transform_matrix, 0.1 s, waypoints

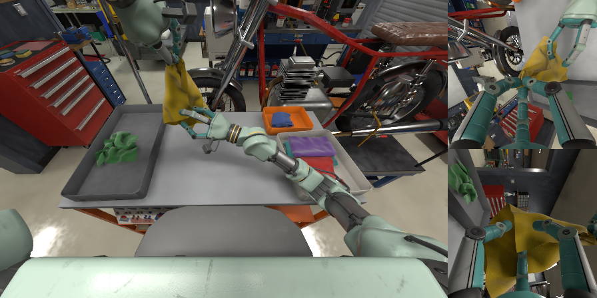R 486 123 1165, 35 93 13, 42 -28 86, 41, tips 0 -29 147, 25 14 146, -25 14 147. L 508 125 1340, 60 -15 -78, -78 -32 -54, 3, tips 0 9 147, 6 -7 146, -10 -5 147. Base. Head 0 52. Camera 101 1 1486, 61 0 -79, 0 -100 0
right matrix: -0.835 0.421 0.354 0.486 0.249 -0.284 0.926 0.123 0.491 0.861 0.133 1.165; gripper: 0.041; thumb: 0.000 -0.029 0.147; index: 0.025 0.014 0.146; middle: -0.025 0.014 0.147
left matrix: 0.168 -0.780 0.602 0.508 -0.936 -0.319 -0.151 0.125 0.310 -0.538 -0.784 1.340; gripper: 0.003; thumb: 0.000 0.009 0.147; index: 0.006 -0.007 0.146; middle: -0.010 -0.005 0.147
base: 0.000 0.000 0.000
head: 0.000 0.907

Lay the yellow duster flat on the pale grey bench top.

right matrix: -0.835 0.421 0.354 0.485 0.248 -0.286 0.926 0.123 0.491 0.861 0.134 1.170; index: 0.025 0.015 0.146; middle: -0.024 0.014 0.147
left matrix: 0.169 -0.780 0.603 0.508 -0.937 -0.317 -0.148 0.124 0.307 -0.540 -0.784 1.340; gripper: 0.000; thumb: 0.000 0.004 0.145; index: 0.003 -0.002 0.145; middle: -0.004 -0.003 0.144
base: 0.000 0.001 0.000
head: -0.001 0.907
